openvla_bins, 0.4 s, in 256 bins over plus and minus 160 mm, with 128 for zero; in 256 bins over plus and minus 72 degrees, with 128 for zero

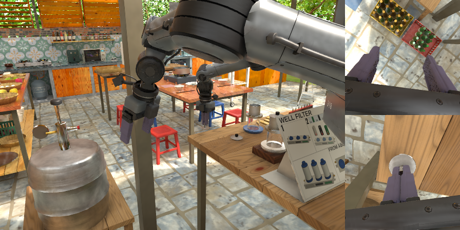R 184 41 1352, 3 95 32, 80 16 -58, 5. L -106 52 701, -25 83 49, 59 -27 76, 78. Base. Camera 1354, -3 -95 -32

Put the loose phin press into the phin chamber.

128 127 125 128 126 127 0 127 128 129 128 128 129 212 128 128 128
